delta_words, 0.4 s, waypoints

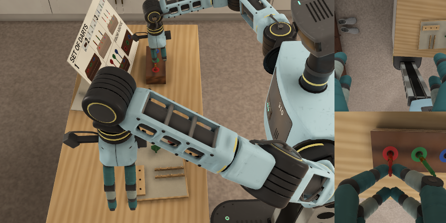R -39 1078 1150, 9 100 0, -6 0 100, 1, tips 18 -8 131, 19 9 132, -19 6 130, -19 -6 130. L -90 669 396, 0 100 0, -3 0 100, 112, tips 19 66 131, 19 -66 131, -19 -66 131, -19 66 131. Base. Camera 1194, -1 78 63, 100 1 0

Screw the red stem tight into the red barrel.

R left 9 down 1 near 16 cw 62 close 1t500505498i500491496m500496498r500504498 L right 0 tipaway 0 B500500500
